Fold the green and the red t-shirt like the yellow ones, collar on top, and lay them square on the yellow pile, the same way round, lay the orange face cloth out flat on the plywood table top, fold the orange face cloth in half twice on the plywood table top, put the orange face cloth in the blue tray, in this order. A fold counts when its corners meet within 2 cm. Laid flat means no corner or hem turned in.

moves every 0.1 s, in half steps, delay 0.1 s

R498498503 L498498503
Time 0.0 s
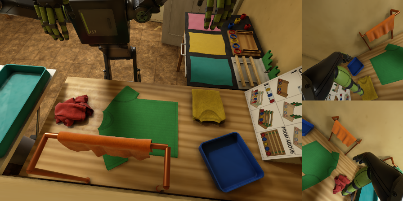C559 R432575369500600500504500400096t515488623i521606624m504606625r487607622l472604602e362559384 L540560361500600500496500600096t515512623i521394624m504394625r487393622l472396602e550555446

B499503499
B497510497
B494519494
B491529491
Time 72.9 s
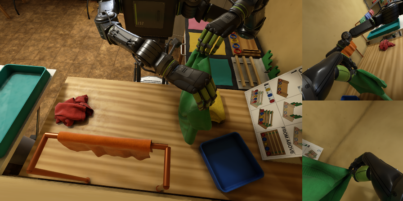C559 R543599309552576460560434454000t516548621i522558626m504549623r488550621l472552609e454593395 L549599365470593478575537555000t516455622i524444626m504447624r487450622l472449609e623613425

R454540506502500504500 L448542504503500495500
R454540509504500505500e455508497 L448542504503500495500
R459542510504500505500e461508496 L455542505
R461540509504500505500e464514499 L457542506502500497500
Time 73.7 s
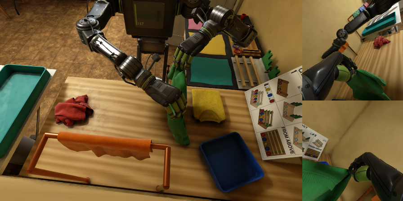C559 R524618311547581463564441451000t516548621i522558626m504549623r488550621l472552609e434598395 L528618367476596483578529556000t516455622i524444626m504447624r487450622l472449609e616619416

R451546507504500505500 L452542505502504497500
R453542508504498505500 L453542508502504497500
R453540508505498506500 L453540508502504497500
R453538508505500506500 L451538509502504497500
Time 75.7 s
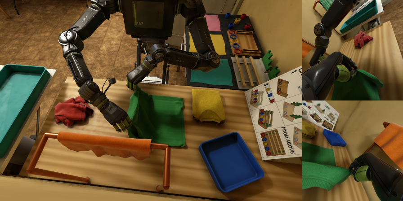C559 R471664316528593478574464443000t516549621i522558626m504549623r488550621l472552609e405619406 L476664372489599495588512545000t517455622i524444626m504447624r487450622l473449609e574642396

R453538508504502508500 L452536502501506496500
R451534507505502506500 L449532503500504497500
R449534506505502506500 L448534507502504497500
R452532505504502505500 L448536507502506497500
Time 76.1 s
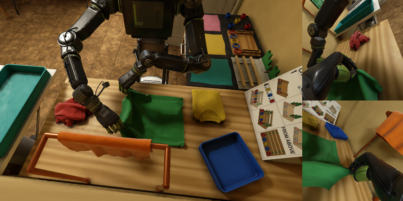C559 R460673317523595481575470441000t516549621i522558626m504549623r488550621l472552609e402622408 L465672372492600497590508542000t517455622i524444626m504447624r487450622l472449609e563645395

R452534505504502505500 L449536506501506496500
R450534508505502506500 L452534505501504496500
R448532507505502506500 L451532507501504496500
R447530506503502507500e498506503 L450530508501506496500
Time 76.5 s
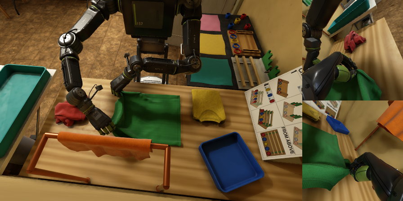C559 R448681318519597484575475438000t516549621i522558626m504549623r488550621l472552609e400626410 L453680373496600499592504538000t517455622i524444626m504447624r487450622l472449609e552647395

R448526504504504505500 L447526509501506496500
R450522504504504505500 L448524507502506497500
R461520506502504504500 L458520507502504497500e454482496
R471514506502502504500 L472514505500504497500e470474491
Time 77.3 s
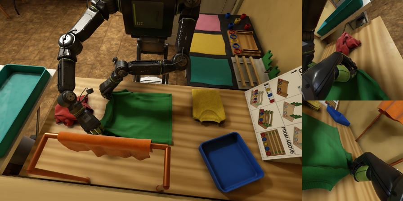C559 R435688319515598487574480436000t516549621i522558626m504549623r488550621l472552609e399627412 L440687375500600500594500533000t517455622i524444626m504447624r487450622l473449609e538643394

hold
hold
R503498500
hold
R506496502
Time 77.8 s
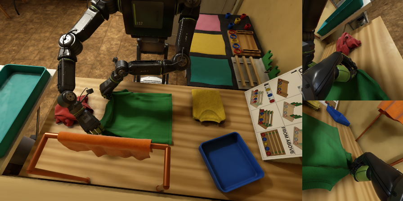C559 R435688319515598487574480436000t516549621i522558626m504549623r488550621l472552609e400627411 L440687375500600500594500533000t517455622i524444626m504447624r487450622l473449609e538643394

hold
hold
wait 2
R499504502500502500500 L500506503
R494512501500504500500 L498516503e494494498
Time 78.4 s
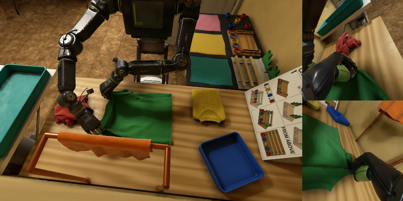C559 R435688319515598487574480436000t516549621i522558626m504549623r488550621l472552609e400628411 L440687375500600500594500533000t517455622i524444626m504447624r487450622l472449609e538643395

R493522503502504501500 L492524504e491488496
R490526503502504504500 L490528503e488488496
R492524501502504504500 L492528504e488492499
R494516501500504503500 L495520504e490494500
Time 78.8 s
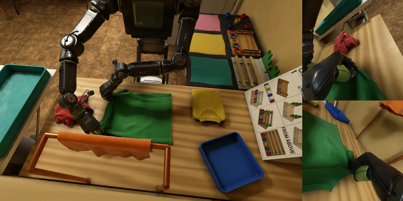C559 R433693319513598488572482433000t516549621i522558626m504549623r488550621l472552609e401630411 L438694375501600500594499533000t517455622i524444626m504447624r487450622l473449609e536641394

L498510503e494498501
R502500504 Le497500500
hold
hold
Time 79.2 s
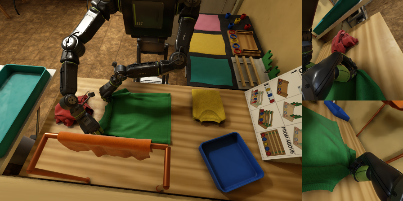C559 R432695319512598488571483432000t516549621i522558626m504549623r488550621l472552609e402630411 L437696375500600500594500533000t517455622i524444626m504447624r487450622l473449609e535640394

hold
Rt502518490i498482493m500499499r500501500l500501500 Lt502478488i496516493m500505497r500499500l500499500
Rt501504497i499492496m500506501r499507501l499507501 Lt500491495i497506496m500498499r500493501l499494501
Rt499484503i499505499m500513502r500514501l500513501 Lt499511501i497494499m500488501r500483501l499488501
Rt500477504i500511500m500518503r500518501l500515500 Lt499520502i498487500m500488501r500482500l499482500
Rt500474504i500512500m500514502r501512499 Lt500523503i498487500m500485501r500486500l501486499
Rt500484501i500508500m500508501r500507499l501507499 Lt499515502m500492501r500494499
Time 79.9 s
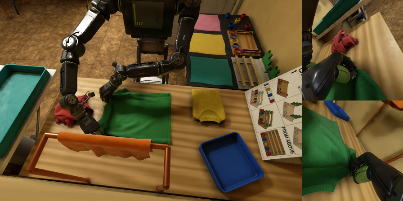C559 R432695319512598488571483432016t515533624i521565625m504564625r487565622l472566610e402630411 L437696375500600500594500533016t515467623i522436625m504436625r487434622l471435610e535640394

Rt500494500m500503500l501505500 Lt500505500i499497500m500496500l501496500
Rt500500499 Ll500498500
Rt500501500 Lt500499500
Ri500499500
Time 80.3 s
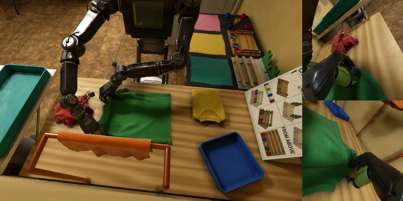C559 R432695319512598488571483432030t515524624i521569625m504569625r487570621l473572610e402630411 L437696375500600500594500533030t515476624i521430625m504430625r487430622l472428609e535640394

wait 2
R500476503501502498500 L504476501
R500452503501504498500 L507454500502498501500
R502434501500508500500 L523436495500494503500e525464479
R507432500502512501500 L544428487500492500500e541456473
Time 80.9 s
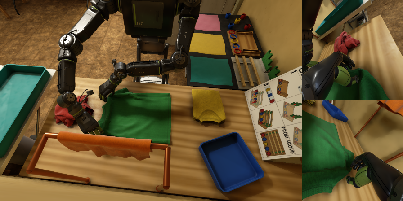C559 R432687319513598488569482430030t515524624i521569625m504569625r487570621l473572610e398626412 L439688375499600500594500535030t515476624i521430625m504430625r487430622l472428609e539636391

R511444498502512501500 L566440476500488500500e560468479
R513464499502510501500 L581460469500482500500e571482487
R512474497500510503500 L588470462500478500500
R512482497500510503500 L590476461501478498500
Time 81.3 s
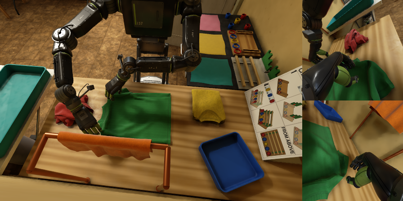C559 R434679318510599488563484424030t515524624i521569625m504569625r487570621l473572610e395619412 L455678368499600500588501547030t515476624i521430625m504430625r487430622l472428609e554631388

R512486497502508501500 L593482463501478498500
R513488499502508501500 L593486466500478500500
R516492499502510501500 L591490462500478500500
R517494497502510501500e510482490 L590494456500476500500e563488511
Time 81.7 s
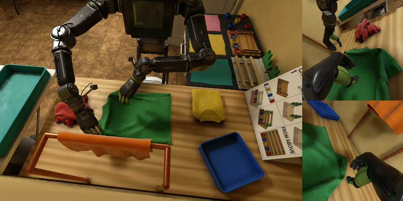C559 R436677317509599489557486419030t515524624i521569625m504569625r487570621l473572610e396616411 L475675359499600500579501561030t515476624i521430625m504430625r487430622l472428609e570630389

R517496497502510501500 L587496451500474500500
R515496496502512501500 L584498447500474500500
R515498496502512501500 L583502446501474498500
R515496496500510503500 L583504446501474498500
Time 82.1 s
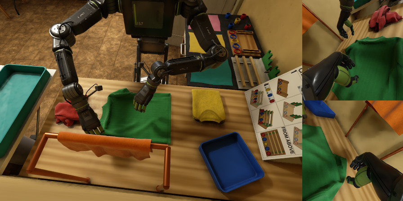C559 R439677315507599489550487414030t515524624i521569625m504569625r487570621l473572610e397612409 L494675347499600500566500575030t515476624i521430625m504430625r487430622l472428609e582628392

R515498496502510504500 L582504443500472500500
R515498496503512502500 L582502441500470500500
R517498497503512502500 L579504438500470500500
R520496497502512501500 L572508434498468499500e509494504
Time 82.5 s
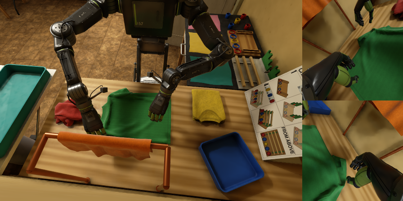C559 R443677314504600491543490410030t515524624i521569625m504569625r487570621l473572610e401609407 L511676334499600501548500588030t515476624i521430625m504430625r487430622l472428609e589628395

R518496496502512501500 L563510437498466499500e497496498
R518502496504514501500 L556510439498466499500e491500496
R521506495504514501500 L546516442500468500500e480504490
R522508494503512502500 L538522444498468499500
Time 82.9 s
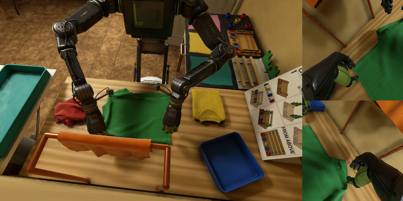C559 R447678313503600493534493406030t515524624i521569625m504569625r487570621l473572610e406607404 L524679319499600501524499597030t515476624i521430625m504430625r487430622l472428609e587628395

R518508496503510502500 L526522457498474499500
R514506498502508501500 L515516472498480499500
L508506486
hold
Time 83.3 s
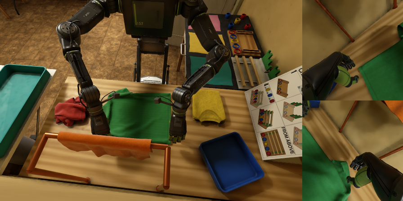C559 R450679311502600495528495404030t515524624i521569625m504569625r487570621l473572610e409607402 L528683312500600500509500600030t515476624i521430625m504430625r487430622l472428609e583629393

hold
L499498504
hold
hold
hold
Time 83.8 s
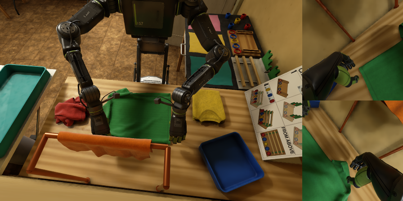C559 R450679311502600495529494404030t515524624i521569625m504569625r487570621l473572610e409607402 L528683312500600500509500600030t515476624i521430625m504430625r487430622l472428609e583629393

R501500506 L498498503
hold
R499498504
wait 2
B503500500
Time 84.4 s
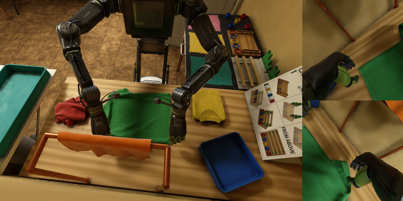C559 R450680312502600495529494404030t515524624i521569625m504569625r487570621l473572610e409607402 L527684312500600500509500600030t515476624i521430625m504430625r487430622l472428609e583629393

B512500500
B522500500
B526500500
B521500500
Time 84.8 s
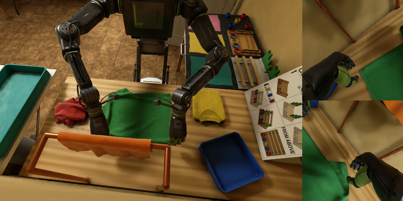C559 R449679306502600494528494404030t515524624i521569625m504569625r487570621l473572610e409607394 L527683306500600500509500600030t515476624i521430625m504430625r487430622l472428609e581629385

hold
hold
hold
hold
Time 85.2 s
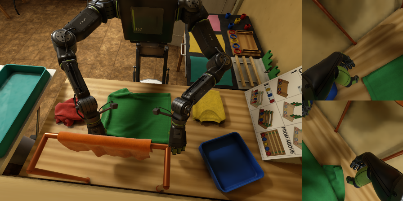C559 R449679301502600495529494404030t515524624i521569625m504569625r487570621l473572610e407606392 L526683302500600500509500600030t515476624i521430625m504430625r487430622l472428609e583629383

hold
hold
hold
hold
